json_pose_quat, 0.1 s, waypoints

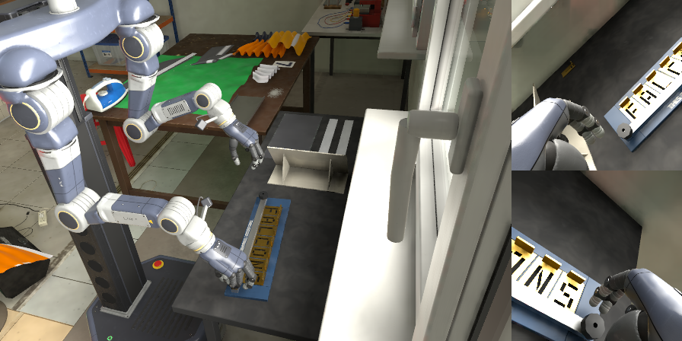R 475 -205 761, 0 0 -100, 100 2 0, 47, tips 15 15 124, 24 78 125, 6 78 125, -10 40 66, -21 40 59. L 385 171 854, 1 0 -100, -99 11 -1, 43, tips 16 -17 125, 23 -76 125, 6 -76 126, -10 -40 66, -22 -39 59. Base. Camera 794 -834 1579, -29 77 -57, 95 30 -7
{"right": {"position": [0.475, -0.205, 0.761], "rotation": [0.000, -0.700, -0.714, 0.000], "gripper": 0.047, "thumb": [0.015, 0.015, 0.124], "index": [0.024, 0.078, 0.125], "middle": [0.006, 0.078, 0.125], "ring": [-0.010, 0.040, 0.066], "little": [-0.021, 0.040, 0.059]}, "left": {"position": [0.385, 0.171, 0.854], "rotation": [0.002, -0.666, 0.746, -0.002], "gripper": 0.043, "thumb": [0.016, -0.017, 0.125], "index": [0.023, -0.076, 0.125], "middle": [0.006, -0.076, 0.126], "ring": [-0.010, -0.040, 0.066], "little": [-0.022, -0.039, 0.059]}, "base": [0.000, 0.000, 0.000]}

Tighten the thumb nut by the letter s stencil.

{"right": {"position": [0.477, -0.206, 0.761], "rotation": [0.000, -0.563, -0.827, -0.002], "gripper": 0.048, "thumb": [0.014, 0.016, 0.124], "index": [0.024, 0.079, 0.125], "middle": [0.005, 0.078, 0.125], "ring": [-0.010, 0.040, 0.065], "little": [-0.022, 0.040, 0.058]}, "left": {"position": [0.385, 0.172, 0.854], "rotation": [0.002, -0.664, 0.747, -0.001], "gripper": 0.044, "thumb": [0.015, -0.017, 0.125], "little": [-0.021, -0.040, 0.059]}, "base": [0.000, 0.000, -0.001]}
